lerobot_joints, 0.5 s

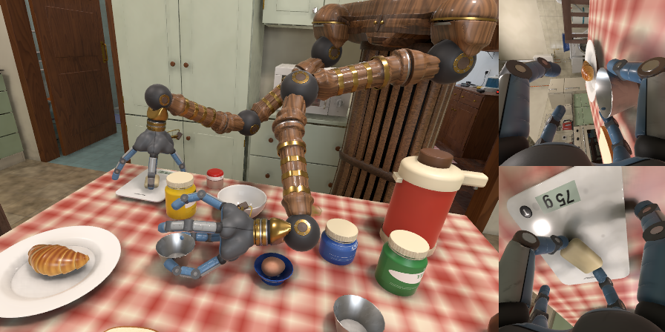R joints 14 45 -25 74 16 -107 -60, 845 -240 40, 14 -2 -99, 32 95 2, 70, tips 0 -45 179, 116 0 176, 0 45 179, -116 0 176. L joints -31 80 127 86 -1 -93 -83, 891 144 87, 80 -59 -11, -48 -52 -70, 111, tips 0 70 179, 61 0 178, 0 -61 178, -67 -2 179. Torso joints 259. Camera 1052 665 493, -51 -76 -40, -84 54 6
{"right_j1.pos": 13.8, "right_j2.pos": 44.6, "right_j3.pos": -24.7, "right_j4.pos": 74.4, "right_j5.pos": 15.6, "right_j6.pos": -107.1, "right_j7.pos": -59.7, "right_grip.pos": 36, "right_thumb_x.pos": 0.0, "right_thumb_y.pos": -45.0, "right_thumb_z.pos": 178.7, "right_index_x.pos": 116.4, "right_index_y.pos": 0.0, "right_index_z.pos": 176.2, "right_middle_x.pos": 0.0, "right_middle_y.pos": 44.7, "right_middle_z.pos": 178.8, "right_ring_x.pos": -116.4, "right_ring_y.pos": 0.0, "right_ring_z.pos": 176.2, "left_j1.pos": -30.9, "left_j2.pos": 80.5, "left_j3.pos": 127.2, "left_j4.pos": 86.4, "left_j5.pos": -0.7, "left_j6.pos": -92.9, "left_j7.pos": -83.2, "left_grip.pos": 57, "left_thumb_x.pos": 0.0, "left_thumb_y.pos": 69.7, "left_thumb_z.pos": 178.8, "left_index_x.pos": 60.8, "left_index_y.pos": 0.0, "left_index_z.pos": 178.1, "left_middle_x.pos": 0.0, "left_middle_y.pos": -60.9, "left_middle_z.pos": 178.1, "left_ring_x.pos": -67.0, "left_ring_y.pos": -2.1, "left_ring_z.pos": 178.8, "t1.pos": 259.0}

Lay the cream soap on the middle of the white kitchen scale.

{"right_j1.pos": 13.8, "right_j2.pos": 44.6, "right_j3.pos": -24.7, "right_j4.pos": 74.4, "right_j5.pos": 15.6, "right_j6.pos": -107.1, "right_j7.pos": -59.7, "right_grip.pos": 39, "right_thumb_x.pos": 0.0, "right_thumb_y.pos": -47.6, "right_thumb_z.pos": 179.0, "right_index_x.pos": 116.1, "right_index_y.pos": 0.0, "right_index_z.pos": 176.3, "right_middle_x.pos": 0.0, "right_middle_y.pos": 48.1, "right_middle_z.pos": 179.2, "right_ring_x.pos": -116.1, "right_ring_y.pos": 0.0, "right_ring_z.pos": 176.3, "left_j1.pos": -30.9, "left_j2.pos": 80.5, "left_j3.pos": 127.2, "left_j4.pos": 86.4, "left_j5.pos": -0.7, "left_j6.pos": -92.9, "left_j7.pos": -83.2, "left_grip.pos": 55, "left_thumb_x.pos": 0.0, "left_thumb_y.pos": 67.1, "left_thumb_z.pos": 178.3, "left_index_x.pos": 60.8, "left_index_y.pos": 0.0, "left_index_z.pos": 177.9, "left_middle_x.pos": 0.0, "left_middle_y.pos": -60.8, "left_middle_z.pos": 177.9, "left_ring_x.pos": -62.2, "left_ring_y.pos": 1.6, "left_ring_z.pos": 178.6, "t1.pos": 259.0}
